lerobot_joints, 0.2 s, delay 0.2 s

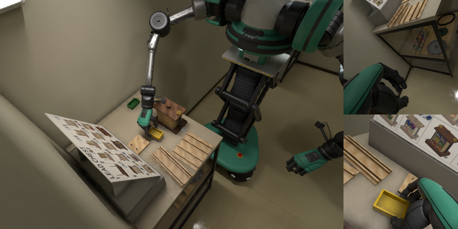R joints 81 42 -121 72 -92 15 -149, 564 -218 838, -8 22 -97, 98 17 -4, 24, tips 15 20 124, 16 74 125, 7 45 63, -10 42 56, -22 42 51. L joints -33 38 26 106 75 -61 -56, 306 409 845, 0 0 -100, -80 60 0, 13, tips 15 -33 124, 24 -61 125, 7 -61 125, -10 -40 66, -21 -39 60. Torso joints 367. Base. Camera 862 297 1672, -41 -48 -78, -67 74 -9
{"right_j1.pos": 80.7, "right_j2.pos": 42.3, "right_j3.pos": -121.2, "right_j4.pos": 72.3, "right_j5.pos": -92.4, "right_j6.pos": 14.5, "right_j7.pos": -148.8, "right_grip.pos": 25, "right_thumb_x.pos": 15.3, "right_thumb_y.pos": 20.3, "right_thumb_z.pos": 124.1, "right_index_x.pos": 15.6, "right_index_y.pos": 73.7, "right_index_z.pos": 125.1, "right_middle_x.pos": 6.6, "right_middle_y.pos": 44.8, "right_middle_z.pos": 62.6, "right_ring_x.pos": -10.4, "right_ring_y.pos": 42.0, "right_ring_z.pos": 56.3, "right_little_x.pos": -21.8, "right_little_y.pos": 41.6, "right_little_z.pos": 51.0, "left_j1.pos": -32.7, "left_j2.pos": 37.7, "left_j3.pos": 25.8, "left_j4.pos": 105.8, "left_j5.pos": 74.9, "left_j6.pos": -60.7, "left_j7.pos": -56.1, "left_grip.pos": 14, "left_thumb_x.pos": 14.7, "left_thumb_y.pos": -32.6, "left_thumb_z.pos": 124.2, "left_index_x.pos": 23.8, "left_index_y.pos": -60.7, "left_index_z.pos": 125.0, "left_middle_x.pos": 6.5, "left_middle_y.pos": -60.9, "left_middle_z.pos": 124.9, "left_ring_x.pos": -9.7, "left_ring_y.pos": -40.2, "left_ring_z.pos": 66.0, "left_little_x.pos": -21.3, "left_little_y.pos": -39.5, "left_little_z.pos": 59.7, "t1.pos": 367.2, "forward.pos": 0.0, "left.pos": 0.0, "turn_left.pos": 0.0}

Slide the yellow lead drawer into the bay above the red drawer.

{"right_j1.pos": 82.7, "right_j2.pos": 44.1, "right_j3.pos": -120.8, "right_j4.pos": 74.6, "right_j5.pos": -92.2, "right_j6.pos": 16.4, "right_j7.pos": -149.2, "right_grip.pos": 9, "right_thumb_x.pos": 17.3, "right_thumb_y.pos": 42.9, "right_thumb_z.pos": 118.2, "right_index_x.pos": 18.1, "right_index_y.pos": 51.6, "right_index_z.pos": 119.1, "right_middle_x.pos": 6.6, "right_middle_y.pos": 44.9, "right_middle_z.pos": 62.6, "right_ring_x.pos": -10.7, "right_ring_y.pos": 42.3, "right_ring_z.pos": 56.2, "right_little_x.pos": -21.4, "right_little_y.pos": 41.7, "right_little_z.pos": 50.8, "left_j1.pos": -32.7, "left_j2.pos": 37.7, "left_j3.pos": 25.8, "left_j4.pos": 105.8, "left_j5.pos": 74.9, "left_j6.pos": -60.7, "left_j7.pos": -56.1, "left_grip.pos": 14, "left_thumb_x.pos": 14.7, "left_thumb_y.pos": -32.6, "left_thumb_z.pos": 123.9, "left_index_x.pos": 24.4, "left_index_y.pos": -61.4, "left_index_z.pos": 125.3, "left_middle_x.pos": 6.5, "left_middle_y.pos": -60.9, "left_middle_z.pos": 124.9, "left_ring_x.pos": -9.7, "left_ring_y.pos": -40.3, "left_ring_z.pos": 66.0, "left_little_x.pos": -21.2, "left_little_y.pos": -39.4, "left_little_z.pos": 59.7, "t1.pos": 367.2, "forward.pos": 0.0, "left.pos": 0.1, "turn_left.pos": 0.0}
